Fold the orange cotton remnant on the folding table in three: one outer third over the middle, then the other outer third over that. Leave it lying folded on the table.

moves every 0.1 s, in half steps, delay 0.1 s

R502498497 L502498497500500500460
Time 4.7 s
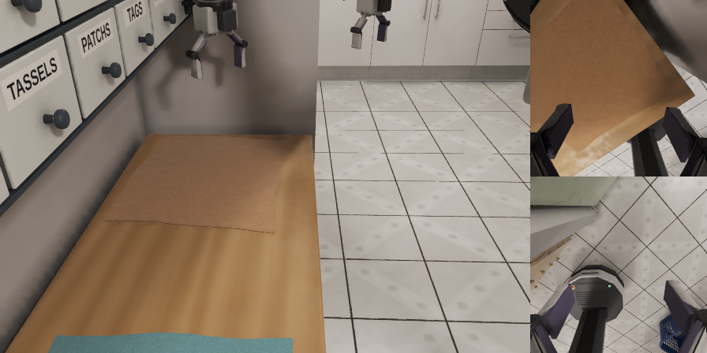C529 R570578574500600500575500566096e613477525 L476569492500600500575500566096e521472441

L524514504503502502460
L556538514510508507460
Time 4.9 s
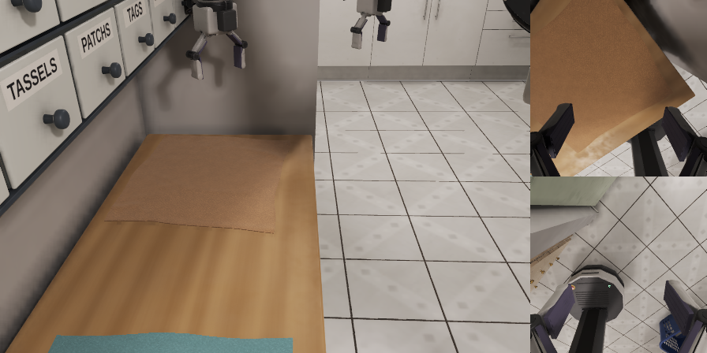C529 R570578574500600500575500566096e613477525 L477569492500600500575500566088e521472441

L579556522512510511460
L586560522514512512475
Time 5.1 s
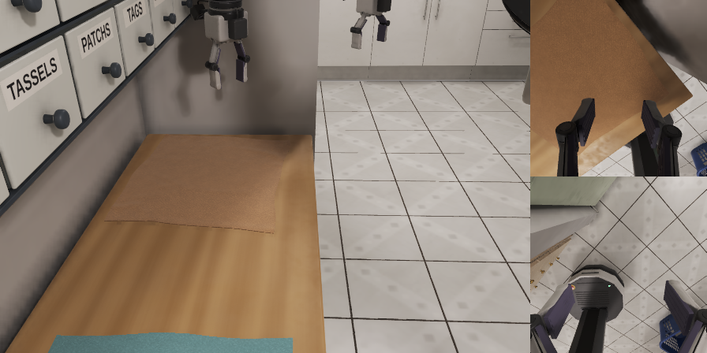C529 R569578574500600500575500566096e613477525 L483574494497600504577500563052e524471443

L586562522515512510500
L584562523515512510500
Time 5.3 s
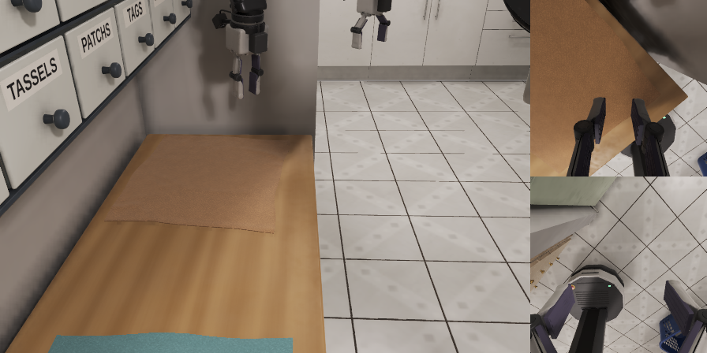C529 R570578574500600500575500566096e613477525 L492581496493599509580500560030e529470447

L580558520513510509500
R501498498 L573552518513510506500
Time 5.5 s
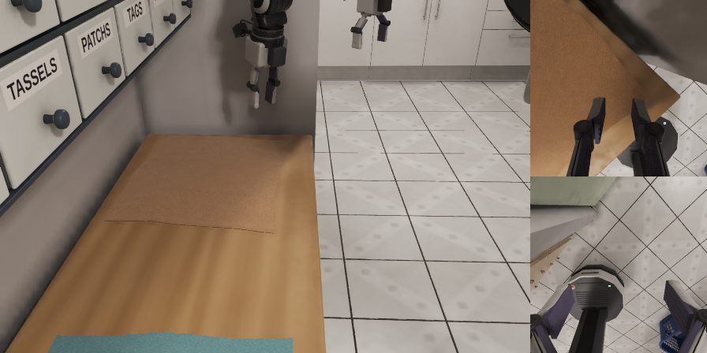C529 R570578574500600500575500566096e613477525 L500587499490599514582501557030e535471451

L552536513509506504500
hold
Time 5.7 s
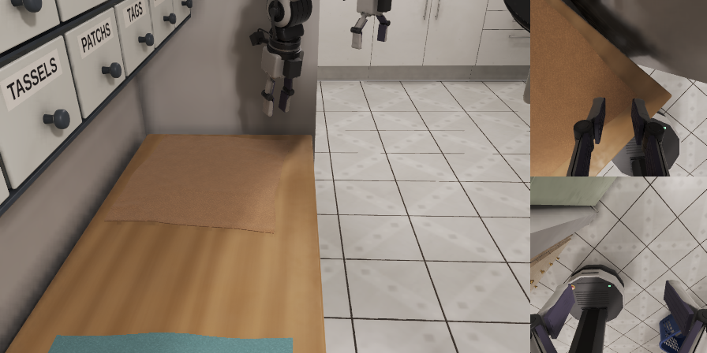C529 R570578574500600500575500566096e612477525 L507592501488598518584501554030e541473455

L506502499
hold
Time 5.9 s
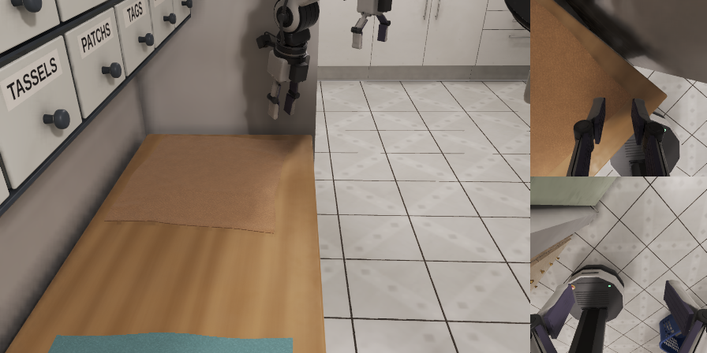C529 R570578574500600500575500566096e613477525 L508593502487597519584501554030e543475457

hold
L501498498
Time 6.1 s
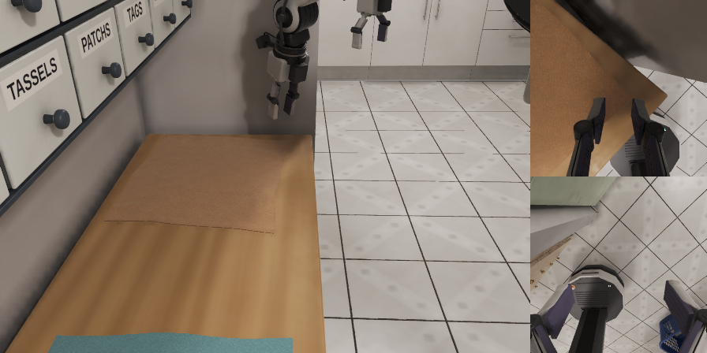C529 R570578574500600500575500566096e613477525 L508594501488597519584500554030e543475457

hold
L501524498
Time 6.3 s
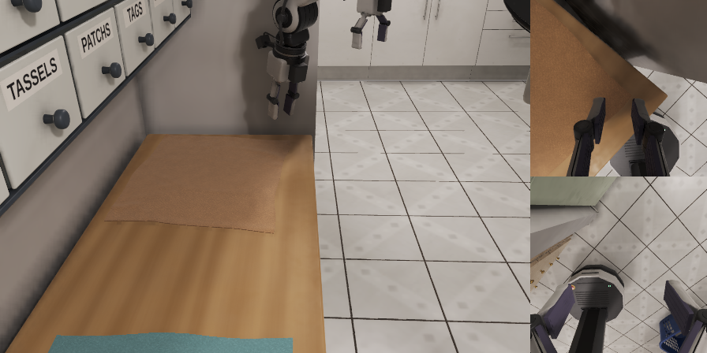C529 R570578574500600500575500566096e613477525 L508594502488597519584500554030e543475457

L498566496
L497582498
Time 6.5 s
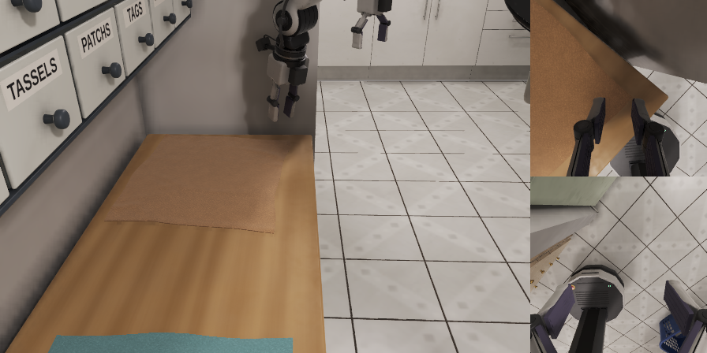C529 R570578574500600500575500566096e613477525 L508597502488597519584500554030e542476457

L497566498
L499540497
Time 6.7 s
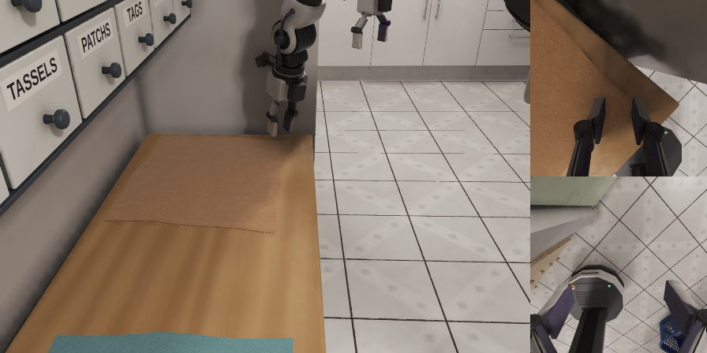C529 R570578574500600500575500566096e613477525 L508606502488598519584500554030e539483459

L503524495502502501488
L500512493
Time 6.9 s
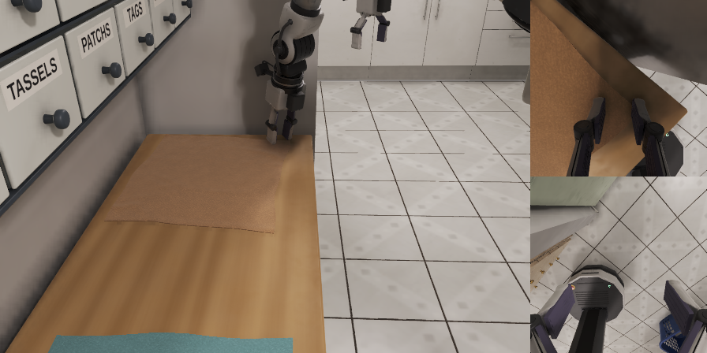C529 R570578574500600500575500566096e613477525 L507610502488598519584500554030e538487459

L494506491502500501478
L489504488
